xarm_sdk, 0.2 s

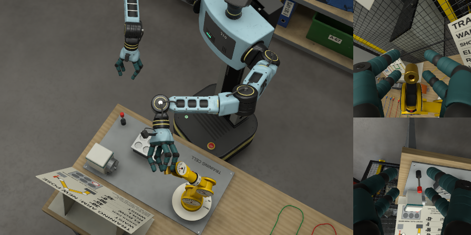R 478 -173 1031, 34 24 -91, -58 82 0, 42, tips 19 -29 131, 19 29 131, -19 29 131, -19 -29 131. L 680 361 1306, 53 79 -30, 43 -56 -71, 34, tips 19 25 131, 19 -25 131, -19 -25 131, -19 25 131. Camera 1012 800 2837, -29 -33 -90, -80 60 3
right.set_servo_cartesian([478.3, -172.6, 1031.3, 179.8, 24.9, -144.9])
right.set_gripper_position(318)
right.move_thumb(18.6, -28.9, 130.6)
right.move_index(18.6, 29.1, 131.2)
right.move_middle(-18.6, 29.1, 131.2)
right.move_ring(-18.6, -29.1, 131.2)
left.set_servo_cartesian([680.1, 361.2, 1305.7, -113.0, -39.8, -18.6])
left.set_gripper_position(259)
left.move_thumb(18.7, 25.1, 131.0)
left.move_index(18.6, -25.2, 131.2)
left.move_middle(-18.6, -25.5, 131.0)
left.move_ring(-18.6, 24.9, 131.0)

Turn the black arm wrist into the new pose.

right.set_gripper_position(319)
right.move_thumb(18.6, -28.7, 130.3)
right.move_index(18.6, 28.7, 130.7)
right.move_middle(-18.6, 28.7, 130.7)
right.move_ring(-18.6, -28.7, 130.7)
left.set_servo_cartesian([683.5, 366.1, 1304.1, -112.9, -39.8, -18.7])
left.set_gripper_position(263)
left.move_thumb(18.7, 25.6, 131.4)
left.move_index(18.6, -25.6, 131.2)
left.move_middle(-18.6, -25.9, 131.2)
left.move_ring(-18.6, 25.3, 131.1)
